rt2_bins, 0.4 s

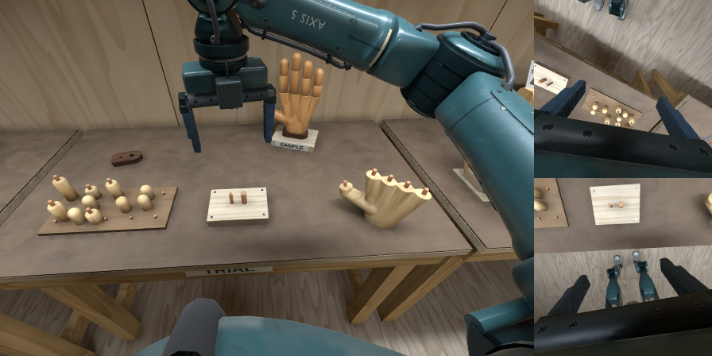R 451 -44 328, 0 0 -100, 0 -100 0, 110. L 325 287 375, 2 -3 -100, -11 99 -3, 110. Base. Camera 109 -19 556, 70 -17 -69, -24 -97 0

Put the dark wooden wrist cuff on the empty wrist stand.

0 128 128 128 128 128 128 0 140 159 131 110 123 179 0 128 128 128
